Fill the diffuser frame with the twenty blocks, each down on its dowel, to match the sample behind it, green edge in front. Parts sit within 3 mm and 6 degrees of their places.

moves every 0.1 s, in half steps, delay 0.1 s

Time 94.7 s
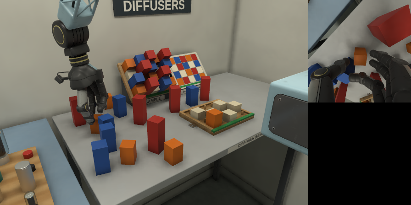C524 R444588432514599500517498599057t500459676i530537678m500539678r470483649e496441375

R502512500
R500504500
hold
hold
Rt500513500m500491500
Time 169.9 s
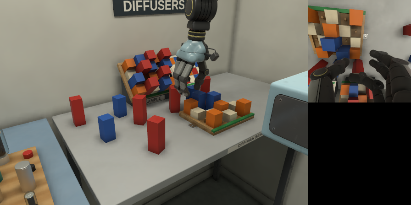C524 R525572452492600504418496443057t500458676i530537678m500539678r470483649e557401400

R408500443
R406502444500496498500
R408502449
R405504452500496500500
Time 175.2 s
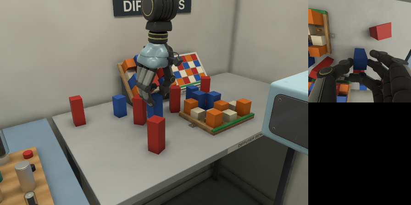C524 R503569431494600504420498440034t500472676i530537678m500529679r470483649e542399383

R601480522500502500500
R603480520500504500500
R601482520e558478507
R598484524500502498500
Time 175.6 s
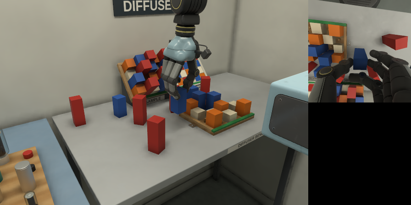C524 R523565435494600504419498441034t500472676i530537678m500529679r470483649e556393386

R598486526500504498500
R600486526
R604488524
R602488524498502500500
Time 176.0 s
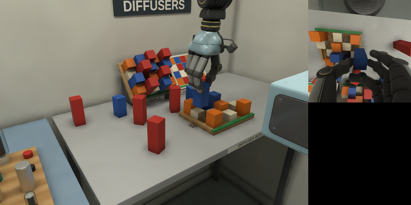C524 R544562441494600505418498442034t500472676i530537678m500529679r470483649e568390388

R601488522
R597488522500502498500
R587488521500502498500
R575488520e536494501
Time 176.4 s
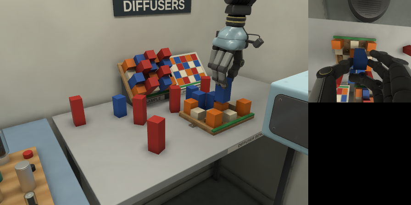C524 R565559445495600504417498444034t500472676i530537678m500529679r470483649e581388390

R563492519500502500500e528496502
R551498516
R535510511
R523520508
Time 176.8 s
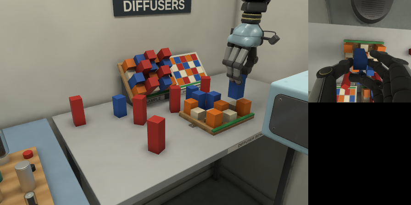C524 R574559448494600504417498444034t500472676i530537678m500529679r470483649e586388392

R512526505500502498500
R504522500
R500514498
hold
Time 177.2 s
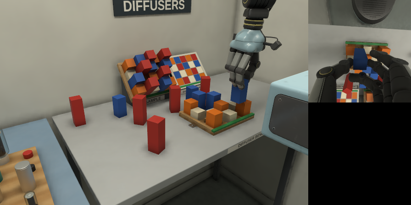C524 R576564449495600504417498445034t500472676i530537678m500529679r470483649e586391396

hold
hold
hold
R500502500500500504500
R500504500498498506500
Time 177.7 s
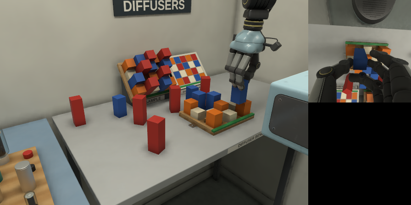C524 R576564449494600504417498445034t500472676i530537678m500529679r470483649e587391396

R502506500
R500506502
R498510500
R500514500
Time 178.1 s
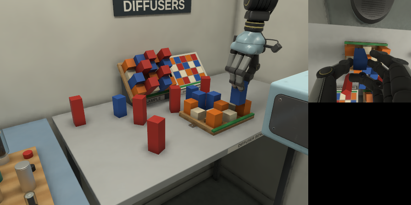C524 R576566449493600503417496444034t500472676i530537678m500529679r470483649e589392398

R504518500
R504518502
R502518502
R502516502
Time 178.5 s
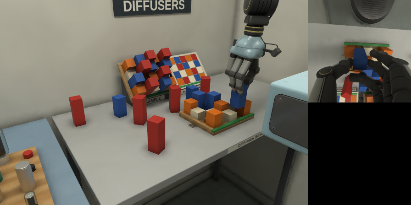C524 R576569449493600503417496444034t500472676i530537678m500529679r470483649e590394402

R502512500
R502508500
hold
hold
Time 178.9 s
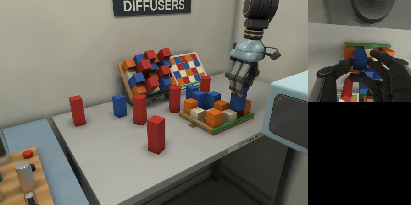C524 R577571449493600503417496444034t500472676i530537678m500529679r470483649e590395404

hold
hold
R500500500502502500500
hold
R500504498502500500500
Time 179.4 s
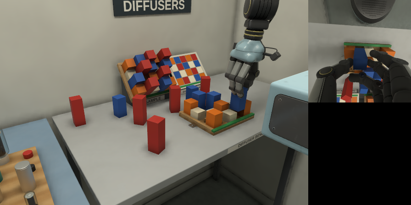C524 R577572449493600504417496445034t500472676i530537678m500529679r470483649e590395404

R500510498
R500518500
R498522502
R498524502
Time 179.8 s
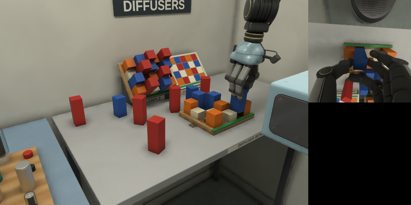C524 R576575449493600504417496444034t500472676i530537678m500529679r470483649e590397406

R498522500
R498522498
R498520498
R500516498
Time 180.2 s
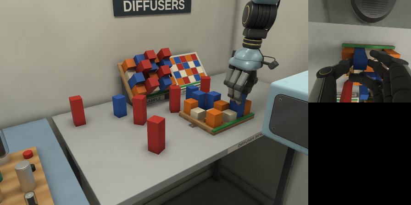C524 R576579449493600504417496444034t500472676i530537678m500529679r470483649e590401410

R500510498
R500506498
hold
hold
Rt500485500m500509500
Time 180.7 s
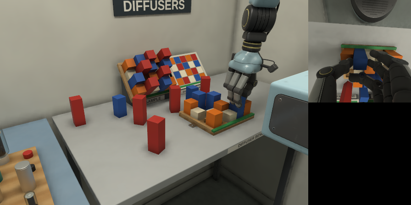C524 R576581449493600504417496444034t500472676i530537678m500529679r470483649e590402412

Rt500486500
Rt500486499m500510500
Rt500491500m500507500
Rt500498500m500502499
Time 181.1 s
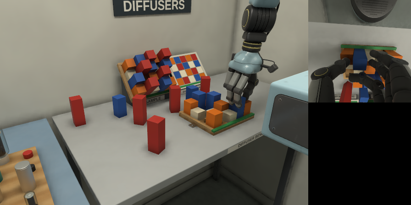C524 R576581449493600504417496444058t500457675i530537678m500539679r470483649e590402412

Rt500501500
Rm500499499
Rt500502500
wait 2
R500490500
R500478500
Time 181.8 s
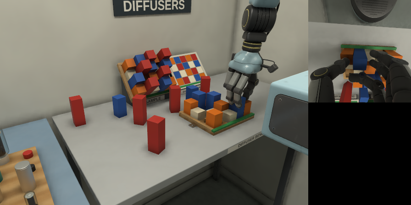C524 R576580449493600504417496444056t500459676i530537678m500539678r470483649e590401411

R498466498500502500500
R492460497500506500500
R480464502500508500500
R463474505500510500500
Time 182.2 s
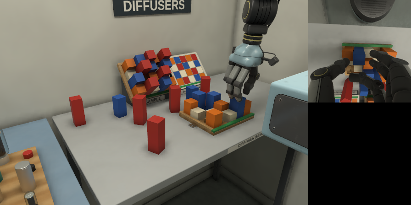C524 R574573449493600505415496447056t500459676i530537678m500539678r470483649e589396405

R445488508498514500500
R431496511498520500500
R417496514500526500500
R406492517500530500500e431506487
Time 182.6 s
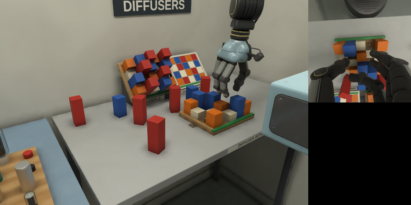C524 R561571451493600505409496459056t500459676i530537678m500539678r470483649e577396402

R399492514500532498500e439508489
R401496512500536498500e440512491
R401500508500538500500
R403500508500538500500
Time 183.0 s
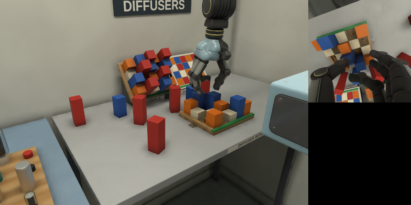C524 R541570454496600506401497483056t500459676i530537678m500539678r470483649e564398400

R407500509500536500500
R411498513500536500500
R411496513500536500500
R409494513500536500500
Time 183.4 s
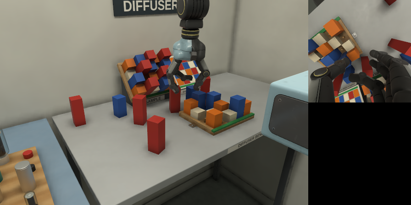C524 R522570456498600506401497510056t500459676i530537678m500539678r470483649e547403395

R405494513502536500500
R405494513502538498500
R407496513500536498500
R407496515500536500500
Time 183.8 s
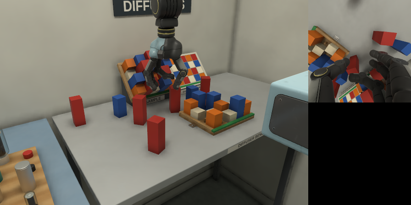C524 R503569458500600507407498535056t500459676i530537678m500539678r470483649e532408389

R407496515500536500500e430540470
R403494510500536500500
R397496510500534500500
R397498514502534500500
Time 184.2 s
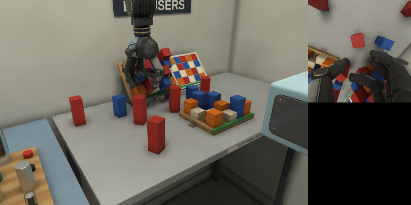C524 R483568461503600506419499558056t500459676i530537678m500539678r470483649e518417383

R407500515502530500500
R415502509500524500500
R433512509500518500500
R451524510502514500500
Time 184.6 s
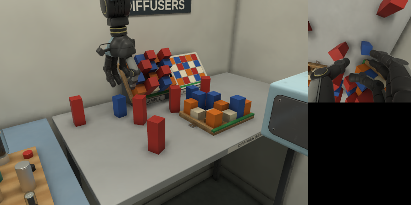C524 R465568463504600506431499572056t500459676i530537678m500539678r470483649e508427381

R469540508502508502500
R482550505500504502500
R494552506500502502500e483536513
R502546502
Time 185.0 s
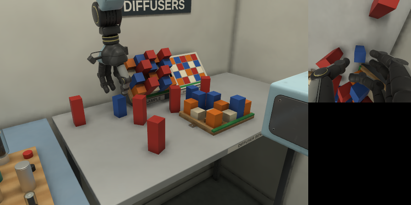C524 R461578465505600505434499575056t500459676i530537678m500539678r470483649e503436383

R502534498
R504526498
R502514500
hold
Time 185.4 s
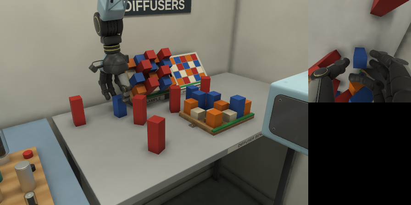C524 R461584465504600506434498575056t500459676i530537678m500539678r470483649e502439384

hold
hold
Rt500512500m500491500
Rm500492501
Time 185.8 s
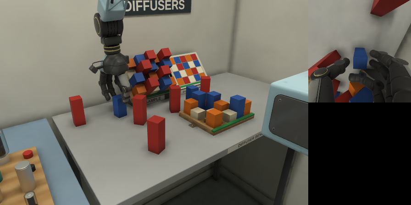C524 R461584464504600506434498575053t500461676i530537678m500537678r470483649e502439384

Rm500492500
Rt500505500m500492500
Rm500493499
Rt500503500m500491499
Rt500505500m500490499
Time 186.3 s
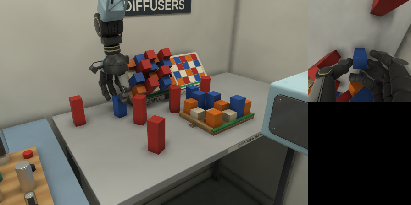C524 R461583464504600506434498575036t500469676i530537678m500529679r470483649e502439384

Rt500507500m500490499
Rt500509499m500488497
Rt500510498m500487496
Rt500510497
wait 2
R500492502
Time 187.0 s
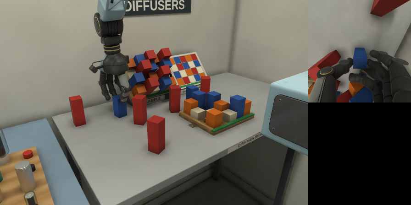C524 R461583464504600506434498575034t500471677i530537678m500529679r470483649e502439384

R500480502
R500464500
R500452498
R500436498
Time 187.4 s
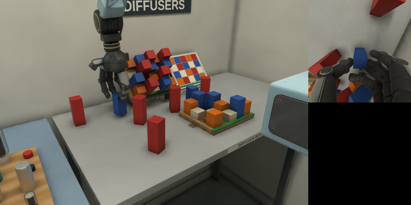C524 R461579464504600506434498575035t500471677i530537678m500529679r470483649e503435383

R500422500
R506410498
R514408497500502500500e524448472
R533422491
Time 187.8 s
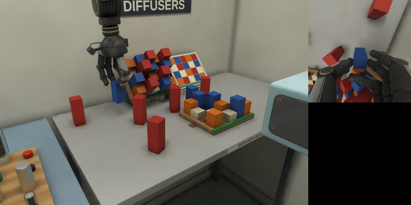C524 R462562464504600506434498575035t500471677i530537678m500529679r470483649e508425378

R549442484500504498500
R570462477
R586478475500504500500
R596492473500504500500
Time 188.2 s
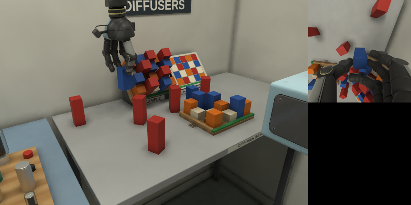C524 R473552461504600506436497577035t500471677i530537678m500529679r470483649e516413373

R601502472498506500500
R603504470498506498500
R605502468500506498500
R607502466e543460485
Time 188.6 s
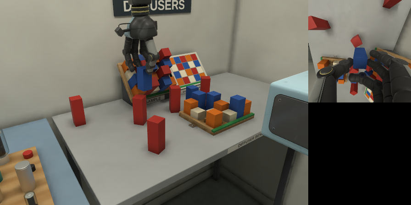C524 R494552455504600506439497579035t500471677i530537678m500529679r470483649e526404371

R607506464500504500500e543464489
R605510468500506500500
R604506474
R600504476498504498500
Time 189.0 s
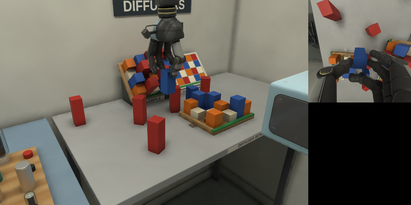C524 R515553448503600507442496581034t500471677i530537678m500529679r470483649e536396370

R598502474498504498500
R590506473500504498500
R580506476500504500500
R566510483
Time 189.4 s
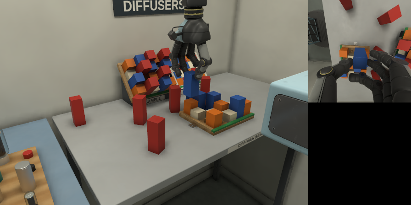C524 R535554443504600507444496582034t500471677i530537678m500529679r470483649e545391371

R551516490
R533528495500502498500
R516538495
R506538498
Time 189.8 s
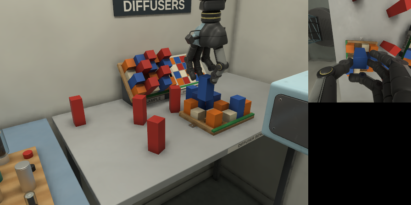C524 R544558441504600507445496583034t500471677i530537678m500529679r470483649e547392375

R502528500
R500514500
hold
hold
